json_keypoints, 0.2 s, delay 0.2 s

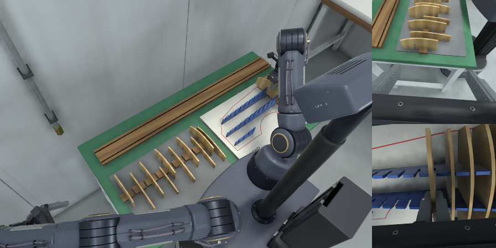R 325 -566 118, 0 1 -100, -11 -99 0, 5. L 395 510 211, -9 -76 -64, -99 11 0, 110. Base. Camera -22 465 1191, 37 -42 -83, -69 -72 5
{"right": {"points": [326.0, -567.0, 237.5, 326.8, -553.8, 117.6, 324.1, -579.0, 117.5]}, "left": {"points": [405.5, 601.1, 288.0, 330.4, 517.0, 211.1, 459.6, 502.7, 210.5]}, "base": [0.0, 0.0, 0.000]}

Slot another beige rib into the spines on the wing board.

{"right": {"points": [325.6, -568.8, 234.4, 326.1, -558.1, 114.4, 323.9, -578.4, 114.3]}, "left": {"points": [405.5, 601.2, 288.0, 330.4, 517.1, 211.1, 459.6, 502.8, 210.5]}, "base": [-0.1, 0.0, 0.000]}
